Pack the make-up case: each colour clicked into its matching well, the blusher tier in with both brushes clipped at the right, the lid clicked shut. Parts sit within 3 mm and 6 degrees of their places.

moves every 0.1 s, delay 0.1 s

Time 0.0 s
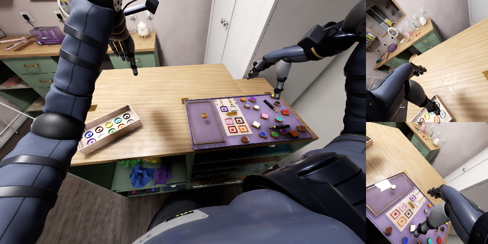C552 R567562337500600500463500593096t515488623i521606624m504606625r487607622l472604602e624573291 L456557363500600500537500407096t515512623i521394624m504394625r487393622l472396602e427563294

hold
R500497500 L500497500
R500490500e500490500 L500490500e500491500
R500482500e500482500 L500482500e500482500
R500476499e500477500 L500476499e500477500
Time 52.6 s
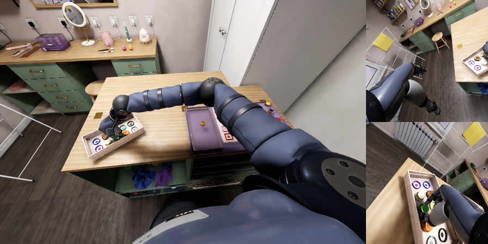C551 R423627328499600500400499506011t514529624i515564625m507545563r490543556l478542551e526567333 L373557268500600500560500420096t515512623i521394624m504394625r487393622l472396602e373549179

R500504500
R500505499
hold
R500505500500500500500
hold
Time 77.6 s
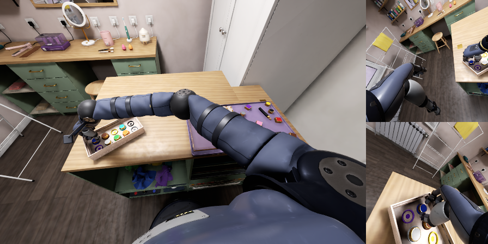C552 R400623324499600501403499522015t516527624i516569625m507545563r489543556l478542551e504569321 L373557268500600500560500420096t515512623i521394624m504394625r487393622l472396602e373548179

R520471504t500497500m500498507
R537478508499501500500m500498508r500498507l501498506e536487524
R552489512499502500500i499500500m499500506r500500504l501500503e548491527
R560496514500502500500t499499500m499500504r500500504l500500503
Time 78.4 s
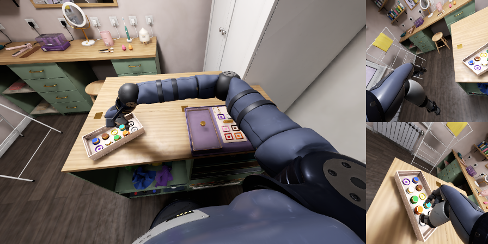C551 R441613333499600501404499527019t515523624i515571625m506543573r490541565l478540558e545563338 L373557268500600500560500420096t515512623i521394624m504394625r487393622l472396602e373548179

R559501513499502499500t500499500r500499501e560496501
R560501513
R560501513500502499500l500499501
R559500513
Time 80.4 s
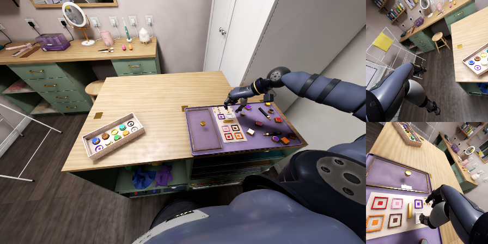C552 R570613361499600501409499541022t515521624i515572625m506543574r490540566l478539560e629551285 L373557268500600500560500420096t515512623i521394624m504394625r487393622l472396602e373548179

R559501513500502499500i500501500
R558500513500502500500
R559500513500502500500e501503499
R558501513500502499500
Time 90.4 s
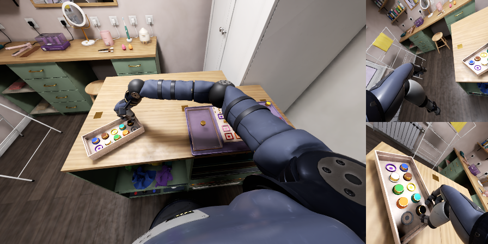C551 R433619350499600500403499523018t514523624i516567625m506545563r490543556l478541551e538567336 L373557268500600500560500420096t515512623i521394624m504394625r487393622l472396602e373548180

R537480505i500503500m500498507r500498507l501498506
R549490506m500500506
R554497506m500500505l500500503
R554499506i499501500m500500502r500500502l500500502e551497497
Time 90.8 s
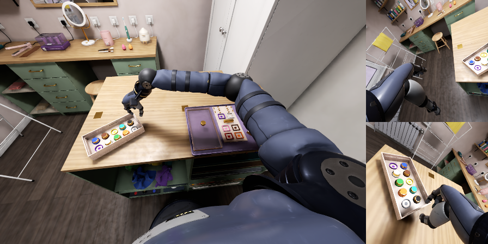C551 R448612352499600501403499523018t515523624i516570625m506543571r490541563l479539557e551565338 L373557268500600500560500420096t515512623i521394624m504394625r487393622l472396602e373548180

R553501506m500500502r500500502l500500502e550495494
R553500507t500499500
R554501507r500500501
R554500507
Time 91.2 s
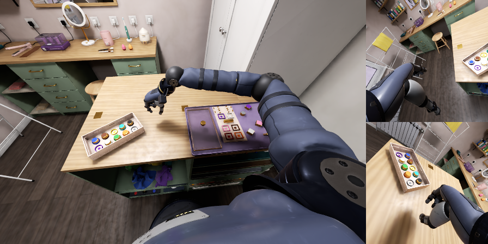C551 R474612355499600501403499523019t515523624i515571625m507543574r490541565l478539559e579564333 L373557268500600500560500420096t515512623i521394624m504394625r487393622l472396602e373548180

R554500506
R553500506i500501500
R553501506
R553500507e537491476
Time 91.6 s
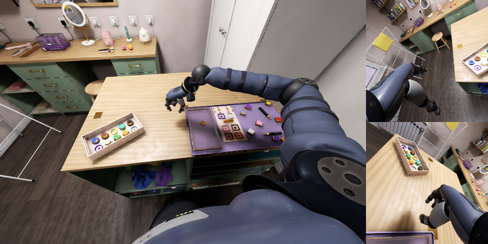C552 R498612358499600501403499523020t515522624i515572625m507543574r490541566l478539559e598563324 L373557268500600500560500420096t515512623i521394624m504394625r487393622l472396602e372548180

R553500507
R553500507t500499500
R553501506
R553500507
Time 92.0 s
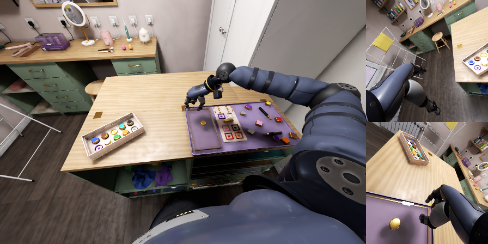C552 R518612361499600500403499523021t515522624i515572625m507543574r490541566l478539559e609560315 L373556268500600500560500420096t515512623i521394624m504394625r487393622l472396602e372548180

R554500507
R554500507t500499500i500501500
R553501507
R553500507
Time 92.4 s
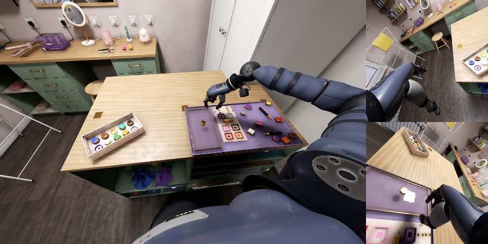C551 R545612364499600501403499523022t515521624i515573625m507543574r490541566l478539559e621556300 L373556268500600500560500420096t515512623i521394624m504394625r487393622l472396602e372548180

R553500506
R553500506t500499501
R553502507
R551504507
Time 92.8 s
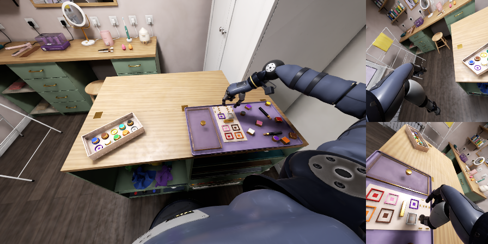C551 R568612367499600500403499523023t515520624i515573625m507543574r490541566l478539559e626553293 L373556268500600500560500420096t515512623i521394624m504394625r487393622l472396602e372548180

R543508505
R534510504
R520510502
R508508501
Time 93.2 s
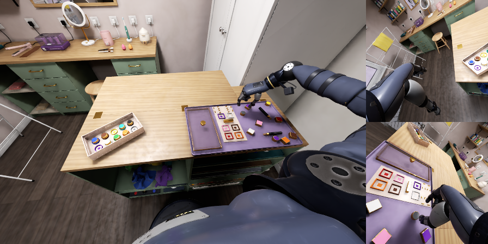C552 R586616369499600500403499523023t514520625i515573625m507543574r490541566l478539559e627553291 L373556268500600500560500420096t515512623i521394624m504394625r487393622l472396602e372548180

R502504501
hold
hold
hold
R499504498
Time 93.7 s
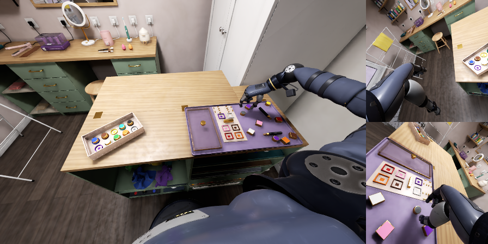C551 R587617369499600500403499523023t514520625i515573625m507543574r490541566l478539559e627553292 L373556268500600500560500420096t515512623i521394624m504394625r487393622l472396602e372548180

R498509497
R498514498
R499517499
R500517499
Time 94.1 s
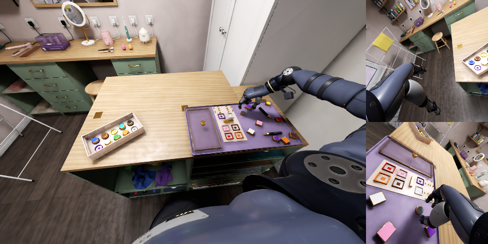C551 R586621368500600500403499523023t514520625i515573625m507543574r490541566l478539559e626553292 L373556268500600500560500420096t515512623i521394624m504394625r487393622l472396602e372548180

R500514500t500506500i500496500
R500509500i500495500
R500505500t500506500i500495500
R500503499t500506500i500495500
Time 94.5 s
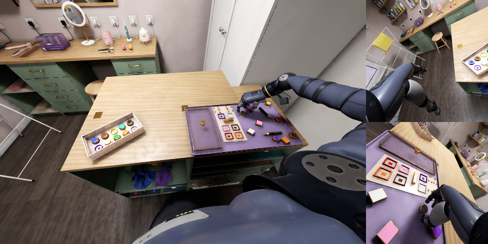C552 R586627368499600500403499523016t515525625i515569625m507543574r490541566l478539559e626555293 L373556268500600500560500420096t515512623i521394624m504394625r487393622l472396602e372548180

Rt500506500i500495500
Rt500505500i500495500
Rt501503499i501497499
Rt501507498i501493498m500500498r500500499l501500499
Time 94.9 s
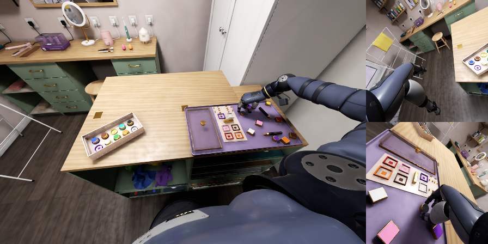C551 R586627368499600500403499523011t514529625i515567626m507543574r490541566l478539559e626555293 L373556268500600500560500420096t515512623i521394624m504394625r487393622l472396602e372548180

Rt502512496i502489496m500500497r500500497l501500497
Rt501512496i501489497m500500497
Rt501512496i501488497m500500497r500500497l500500497
Rt501512497m500500497r500500497
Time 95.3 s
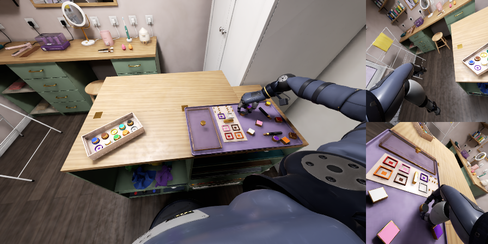C552 R586628368499600500403499523010t515530624i516566625m507544572r490541563l479540557e626555293 L373556268500600500560500420096t515512623i521394624m504394625r487393622l472396602e372548180

R499497500m500500497l500500498
R500494500m500500497r499500497l501501498
R500487500
R499481500m500500497r500501497l500501498
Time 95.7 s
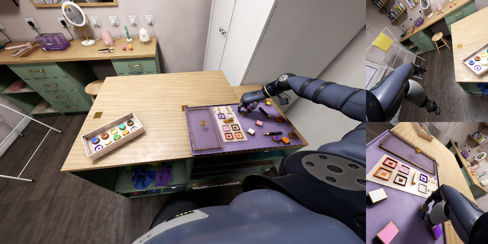C552 R586626368499600500403499523010t515530624i515566625m507544567r490540559l479540554e626554292 L373556268500600500560500420096t515512623i521394624m504394625r487393622l472396602e372548180

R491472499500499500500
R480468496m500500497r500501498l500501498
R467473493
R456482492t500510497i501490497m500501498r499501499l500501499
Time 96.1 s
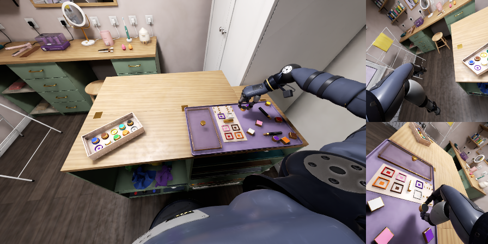C551 R580614367500600500402500522010t515530624i515565625m507544564r490541557l479541552e627552291 L373556268500600500560500420096t515512623i521394624m504394625r487393622l472396602e372548180

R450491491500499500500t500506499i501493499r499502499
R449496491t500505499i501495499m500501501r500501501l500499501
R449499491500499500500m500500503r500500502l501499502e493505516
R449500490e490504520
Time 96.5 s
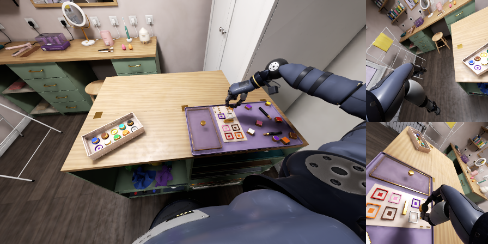C552 R558610363500600500402500521011t515529625i515566626m507545563r490543557l478541552e624555296 L373556268500600500560500420096t515512623i521394624m504394625r487393622l472396602e372548180

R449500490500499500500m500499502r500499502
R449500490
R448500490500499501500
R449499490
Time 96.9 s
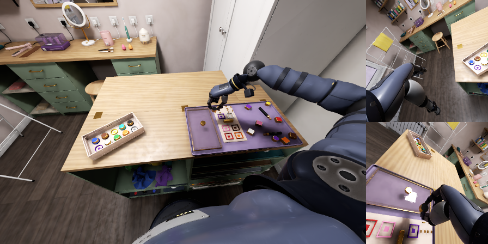C551 R536611359500600500402500520010t515529625i515566625m507544566r490542559l479541553e618558306 L373557268500600500560500420096t515512623i521394624m504394625r487393622l472396602e372548180

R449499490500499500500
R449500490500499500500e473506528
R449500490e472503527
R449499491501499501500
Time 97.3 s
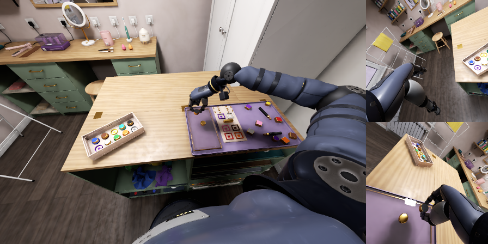C552 R513610354500600500402500518010t515529625i515566625m507544566r490542559l479541553e606561318 L373557268500600500560500420096t515512623i521394624m504394625r487393622l472396602e372548180

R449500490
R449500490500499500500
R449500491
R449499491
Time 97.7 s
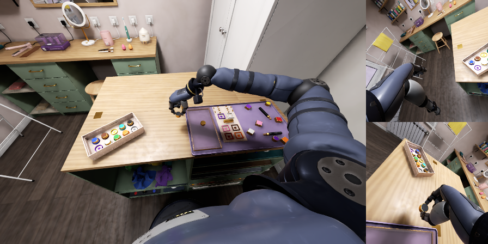C551 R491610350500600500401500517010t515529625i515566625m507544566r490542559l479541553e589564329 L373556268500600500560500420096t515512623i521394624m504394625r487393622l472396602e372548180

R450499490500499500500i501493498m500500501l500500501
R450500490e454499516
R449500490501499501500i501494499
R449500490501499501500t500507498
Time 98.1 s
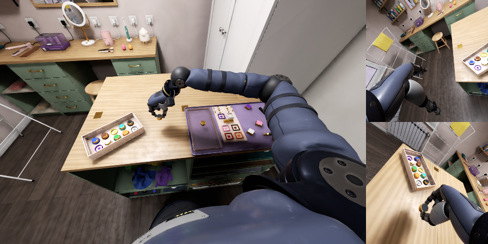C552 R468610346500600500401501516010t515529625i515565625m507544567r490542559l478541554e569564336 L373556268500600500560500420096t515512623i521394624m504394625r487393622l472396602e372548180

R450502490t500508498i501492498m500501499r500501499l500500499
R452503491t500509498i501490498m500501498r500501498
R459506492t500510497i501489497m500501498l500501498
R469510493500499501500t501511497i501488497m500500498r500501498
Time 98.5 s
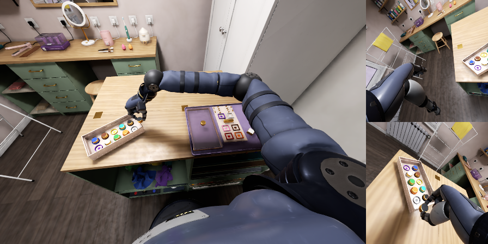C552 R447611342500600500401500515010t514530624i515565626m507545565r490542558l478541553e549566337 L373556268500600500560500420096t515512623i521394624m504394625r487393622l472396602e372548180

R482510496
R493507499t501510497i502490497m500500498l500500499
R499504500t501509498i502491498r500500499
Rt501505499i501495499m499500500l501500500
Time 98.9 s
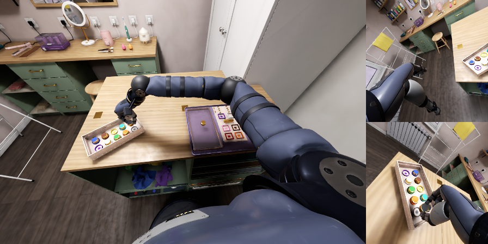C552 R440615341500600500401500514010t514530624i515565625m507545563r490543557l478542551e544568337 L373556268500600500560500420096t515512623i521394624m504394625r487393622l472396602e372548180

Rm499500502r500499501l501499501
Rm500500503r500499502l501499502
R500501501t501506498i501494498r500499502
R501508502t501507498i501493498
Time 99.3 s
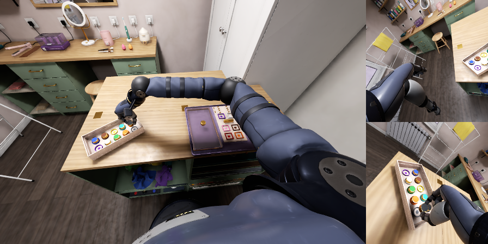C551 R440615341499600500401499514011t515529624i515566626m506544565r490542558l479541553e544568337 L373556268500600500560500420096t515512623i521394624m504394625r487393622l472396602e372548180

R501515502e500504499
R501518502t500507499
R500517501
R500513500
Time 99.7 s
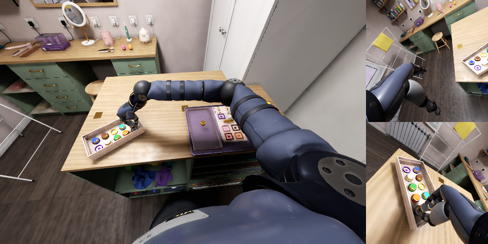C552 R440621342499600500401499514011t515529624i516565625m507545566r490542558l479541553e544570336 L373557268500600500560500420096t515512623i521394624m504394625r487393622l472396602e372548180

R500508500501500500500
R500505500
R500504499
R500504499
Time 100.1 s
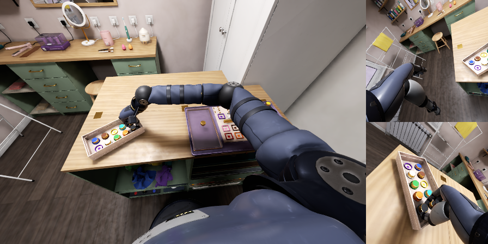C551 R440625342499600500401499514011t514529625i516565625m507545566r490542558l479541553e544572336 L373557268500600500560500420096t515512623i521394624m504394625r487393622l472396602e373548180

R500505500t501509497i500492498m500500499r500501499l500500499
R500504500t501508498i500494499
R500504500t502509498i501493499
Rt502511498i501492498m500500499r499500499l500501499
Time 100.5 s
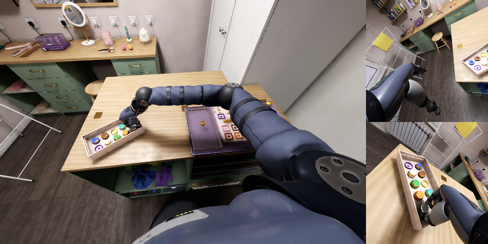C551 R440626342499600501401499514011t514529624i515565625m507545565r490543558l478541552e544573336 L373557268500600500560500420096t515512623i521394624m504394625r487393622l472396602e372548180

Rt503512497i502490497
Rt503514497i502489497m500500499r500501499
Rt503516496i502488497
Rt502512497i501490498r500500499
R500502499t500504499i500497499r500499500
R500500499t500499500i500501500
R500498500t500498500i500502500
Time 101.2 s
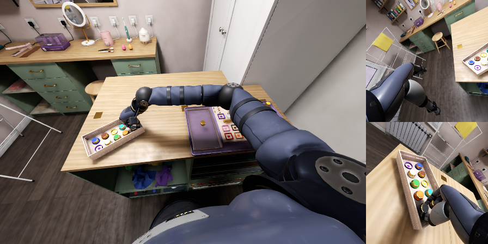C551 R440626342499600501401499514011t514528625i515565625m507545563r490542556l478542551e544573336 L373557268500600500560500420096t515512623i521394624m504394625r487393622l472396602e372548180

R500494500t500497500i500503500
R500488500t500496500i500503500
R502482500i500502500
R508475499500499500500t501498500i500501500m500499505r500499504l501498502
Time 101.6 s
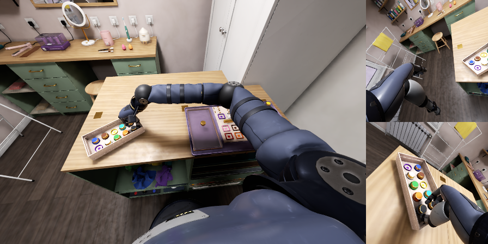C551 R440621342499600501401499514018t513524625i515569625m507545563r490542557l478542551e545571336 L373557268500600500560500420096t515512623i521394624m504394625r487393622l472396602e373548180

R517472498500498500500i500501500m500500506l500499503
R533479498500497500500m500500506l500498506e531486504
R546488497499496500500i500502500r500498504
R553495496499495500500i500501500m499500502l500500503
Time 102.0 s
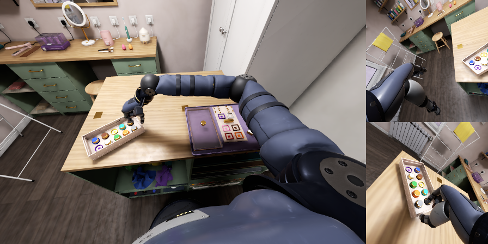C551 R451613341499600501401499510019t514523625i515570625m507544570r490541561l478539556e553566338 L373556268500600500560500420096t515512623i521394624m504394625r487393622l472396602e373548180

R554499496499495500500m499500502r500499503l501500502
R553500496500495499500m500500502r500500502
R553501495500495499500t501499500m500500502
R553501495499495499500m500500502r500501501l500500501
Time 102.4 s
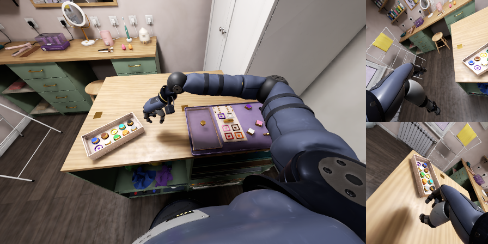C552 R476612339499600501400499502019t515523625i515571625m506544572r490539565l479539559e580565332 L373556268500600500560500420096t515512623i521394624m504394625r487393622l472396602e372548180

R553501496499495499500i500501500r500501501e548493479
R553501496499495500500e548491475
R553501496499495500500m500500501
R553501496500496499500
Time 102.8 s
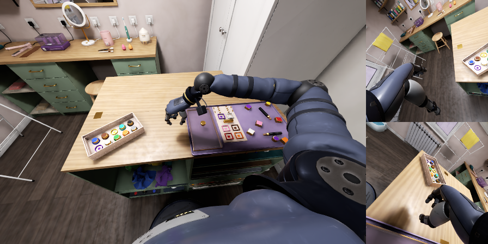C552 R497612337499600500400499496020t515522625i515572625m506544574r490540566l478539560e596564325 L373557268500600500560500420096t515512623i521394624m504394625r487393622l472396602e372548180

R553500496500496499500t500499500
R553500496499495499500
R553500496499495500500
R552501496500495500500
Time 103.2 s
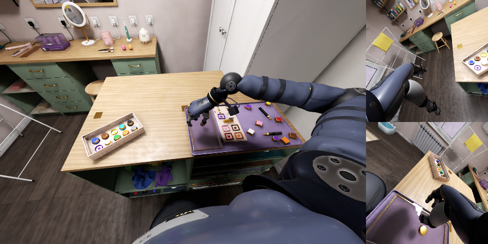C551 R520612335499600501401499489021t515522625i515572625m506544574r490540566l478539560e614560310 L373557268500600500560500420096t515512623i521394624m504394625r487393622l472396602e372548180

R552501496500495499500
R552500496499495499500
R553500496499496500500i500501500
R553500497500496500500
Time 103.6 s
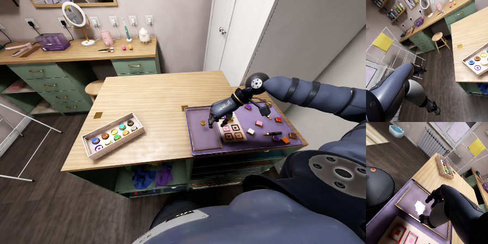C552 R546612333499600500402499482021t515522625i515572625m506544574r490540566l478539560e628552289 L373557268500600500560500420096t515512623i521394624m504394625r487393622l472396602e373548180

R553501496500495499500t500499500
R552501496500495499500e509491472
R552500496499495499500e507495475
R552500496499495499500e505494478
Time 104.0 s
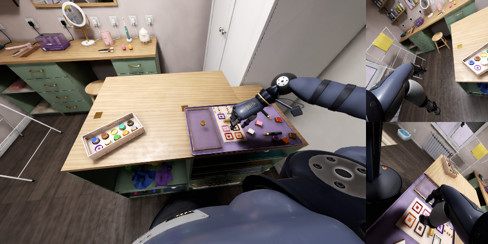C551 R566612331499600501403499476022t515521625i515573625m506544574r490540566l478539560e631547279 L373557268500600500560500420096t515512623i521394624m504394625r487393622l472396602e372548180

R553501496500495500500
R553501496500496500500
R552500496500496499500
R551502497500495499500
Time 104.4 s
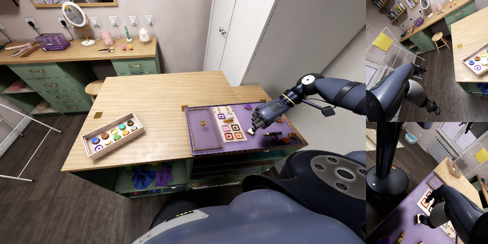C551 R592612329499600501405499468022t515521625i515573625m506544574r490540566l478539560e633544268 L373557268500600500560500420096t515512623i521394624m504394625r487393622l472396602e372548180

R549504497499495499500t500499500
R542508497499496499500
R532511498
R518510499500499499500
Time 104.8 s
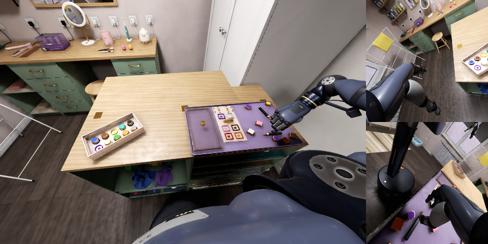C552 R609615328499600500407499463023t515520625i515573625m506544574r490540566l478539560e633543266 L373557268500600500560500420096t515512623i521394624m504394625r487393622l472396602e372548180

R507507499
R502504500
hold
hold
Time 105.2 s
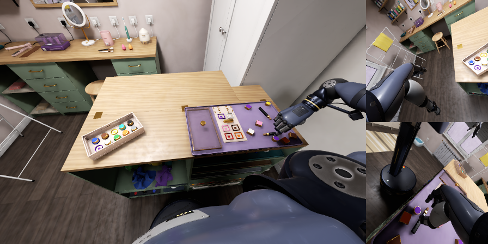C551 R612618328500600500407500463023t515520625i515573625m506544574r490540566l478539560e633544267 L373557268500600500560500420096t515512623i521394624m504394625r487393622l472396602e373548180

hold
R500504499500495500500
R500508497500491500500
R500513497500493500500
R501517498
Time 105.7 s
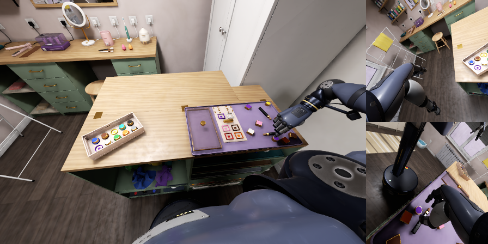C551 R612620327500600500410500455023t515520625i515573625m506544574r490540566l478539560e633544269 L373557268500600500560500420096t515512623i521394624m504394625r487393622l472396602e372548180

R501516499
R500514500t500505500i499496500
R500509500t500506500i499495500
R500505500i500495500
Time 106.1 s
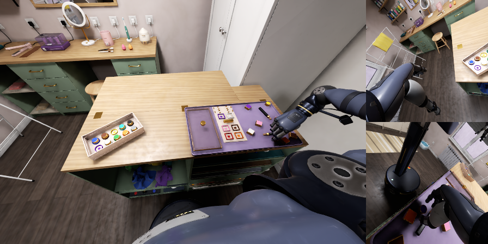C551 R612627326500600500411500454020t515523625i515571626m506544574r490540566l478539560e633545271 L373557268500600500560500420096t515512623i521394624m504394625r487393622l472396602e372548180

R500502500t500505500i500494500
R500501500t500505500i500494500
Rt500505500i500494500
Rt500502499i500497499
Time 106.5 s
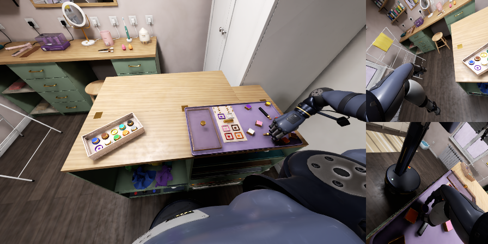C551 R613628327500600500411500455012t515528625i515566626m506544574r490540566l478539560e633545272 L373557268500600500560500420096t515512623i521394624m504394625r487393622l472396602e372548180

Rt500506498i501493498m500500499r500500499l500500499
Rt501511497i502489497m500500497r500500497l501500497
Rt501512497i502489497
Rt501512497i502488497m500500497r500500497l501501497
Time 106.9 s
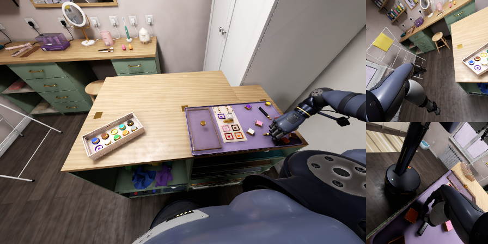C552 R613628326500600500411500455011t515528624i515564626m506544573r490540564l479539558e633545272 L373557268500600500560500420096t515512623i521394624m504394625r487393622l472396602e372548180

Rm500500497r500500497
R500498500m500500497r500500497l500500498
R500494500m500500497r500500497l500500498
R499487500
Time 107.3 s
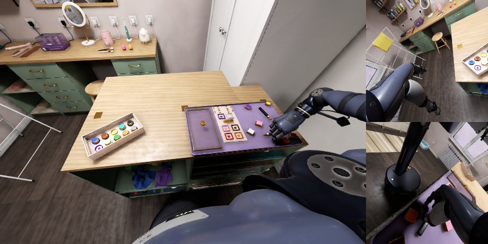C552 R613627326500600500411500455011t515528624i516564626m506544569r490540560l479540555e633545271 L373557268500600500560500420096t515512623i521394624m504394625r487393622l472396602e372548180

R497480500500501500500m500500497r500501497l500501498
R488472499500503500500
R476468498500504500500t502512497m500500497l500501498
R460474497500505500500m500500497r499501499e501498490
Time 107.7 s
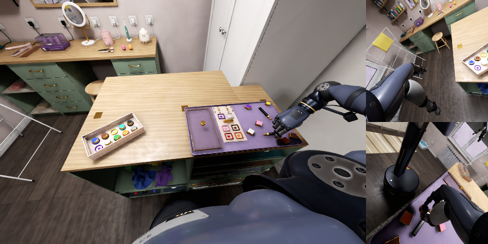C552 R609617326500600500410500457011t515528624i516564626m507544566r491541557l479541552e633543267 L373557268500600500560500420096t515512623i521394624m504394625r487393622l472396602e372548180

R448483497500505500500e501502495
R442492497500505500500
R441497497500506501500m500501499r500502499
R440500496499506501500
